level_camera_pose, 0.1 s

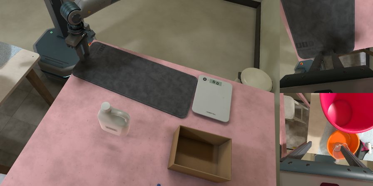R -731 558 555, 0 100 0, -95 0 32, 128. L -240 779 651, 0 100 0, -38 0 -92, 36. Camera 795, 5 87 49, 100 -6 0
R317640389500600500405500532128 L440695413500600500462500408036

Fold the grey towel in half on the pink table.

L440694413
